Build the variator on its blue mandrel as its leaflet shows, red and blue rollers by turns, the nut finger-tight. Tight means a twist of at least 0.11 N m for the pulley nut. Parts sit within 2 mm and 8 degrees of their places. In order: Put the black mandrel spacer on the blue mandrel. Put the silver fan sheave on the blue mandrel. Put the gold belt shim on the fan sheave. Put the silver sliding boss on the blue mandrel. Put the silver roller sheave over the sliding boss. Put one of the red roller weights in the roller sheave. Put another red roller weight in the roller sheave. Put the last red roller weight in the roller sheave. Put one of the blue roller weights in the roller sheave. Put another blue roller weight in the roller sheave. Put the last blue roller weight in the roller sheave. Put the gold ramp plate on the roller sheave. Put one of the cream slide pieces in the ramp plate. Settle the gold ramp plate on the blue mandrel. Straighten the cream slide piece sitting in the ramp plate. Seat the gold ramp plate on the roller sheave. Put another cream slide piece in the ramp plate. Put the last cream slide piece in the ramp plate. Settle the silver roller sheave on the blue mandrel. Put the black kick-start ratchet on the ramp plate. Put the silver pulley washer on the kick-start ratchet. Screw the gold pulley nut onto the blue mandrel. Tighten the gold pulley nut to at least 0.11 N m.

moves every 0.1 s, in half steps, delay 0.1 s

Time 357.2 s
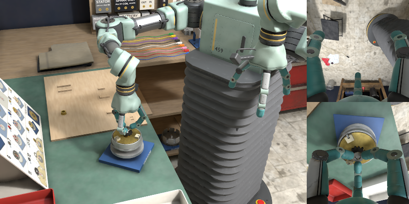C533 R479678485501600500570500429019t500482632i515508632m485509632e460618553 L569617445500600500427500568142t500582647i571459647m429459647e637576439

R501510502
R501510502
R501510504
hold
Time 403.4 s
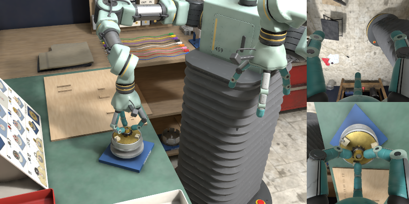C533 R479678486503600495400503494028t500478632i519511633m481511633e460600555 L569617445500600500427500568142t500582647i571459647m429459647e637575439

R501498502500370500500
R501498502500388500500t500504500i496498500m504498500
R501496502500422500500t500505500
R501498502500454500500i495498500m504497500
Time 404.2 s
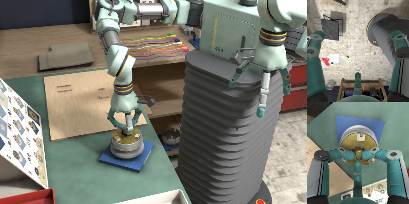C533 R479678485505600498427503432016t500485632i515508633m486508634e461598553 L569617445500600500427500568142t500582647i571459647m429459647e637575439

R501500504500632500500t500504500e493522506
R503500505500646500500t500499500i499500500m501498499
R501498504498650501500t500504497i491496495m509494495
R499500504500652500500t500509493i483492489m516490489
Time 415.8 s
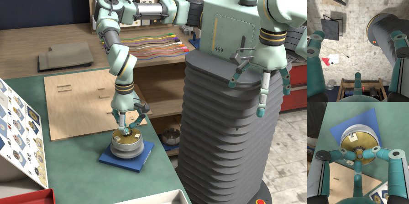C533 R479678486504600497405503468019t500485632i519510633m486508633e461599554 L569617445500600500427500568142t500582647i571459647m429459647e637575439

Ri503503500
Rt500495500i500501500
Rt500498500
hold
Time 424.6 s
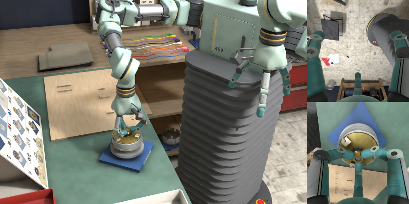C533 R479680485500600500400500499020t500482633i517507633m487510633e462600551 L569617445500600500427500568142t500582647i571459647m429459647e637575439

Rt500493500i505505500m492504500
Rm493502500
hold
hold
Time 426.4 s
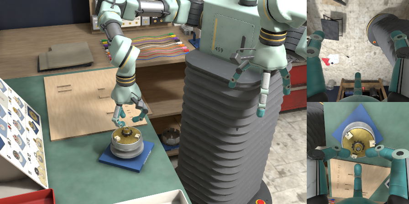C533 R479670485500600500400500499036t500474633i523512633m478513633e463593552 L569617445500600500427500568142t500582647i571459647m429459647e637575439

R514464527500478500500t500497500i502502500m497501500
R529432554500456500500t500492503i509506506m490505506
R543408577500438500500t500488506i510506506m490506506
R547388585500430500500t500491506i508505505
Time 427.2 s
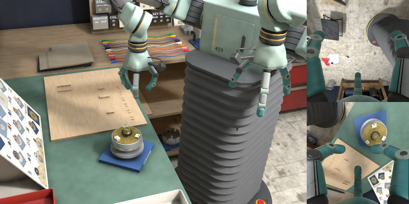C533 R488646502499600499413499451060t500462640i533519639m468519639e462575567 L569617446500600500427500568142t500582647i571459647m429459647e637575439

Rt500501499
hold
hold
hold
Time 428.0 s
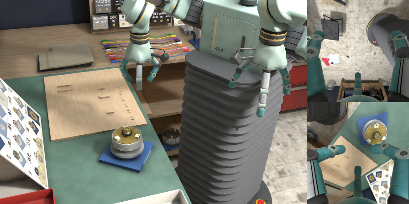C533 R489643503500600500414500449059t500462639i533519639m468519639e463574567 L569617445500600500427500568142t500582647i571459647m429459647e637575439

hold
hold
hold
hold
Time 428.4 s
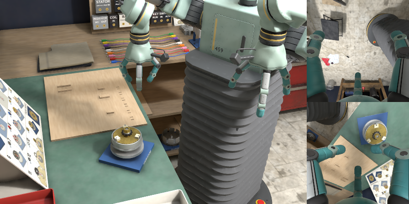C533 R489643502500600500414500449059t500462639i533519639m468519639e463574567 L569617445500600500427500568142t500582647i571459647m429459647e637575439

done
